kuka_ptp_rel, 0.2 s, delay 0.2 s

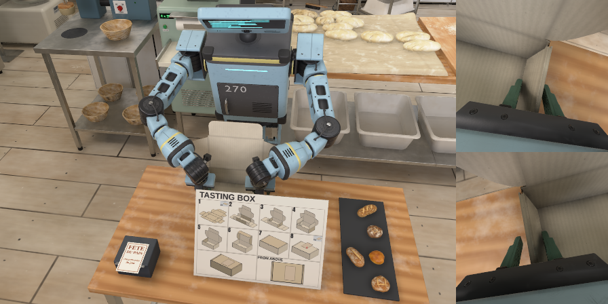R joints 97 21 -102 72 -77 90 -131, 459 -136 32, -45 -4 -89, -2 100 -3, 40. L joints 86 18 -83 71 90 -99 56, 454 101 34, -45 2 -89, -2 100 4, 40. Torso joints 460. Base. Camera 1544 196 1164, -75 -15 -64, -17 98 -4

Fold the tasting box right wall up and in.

R: PTP_REL {A1 -0.21, A2 0.55, A3 0.59, A4 0.46, A5 0.33, A6 -0.82, A7 0.45}
R: GRIP(7.2)
L: GRIP(40.0)
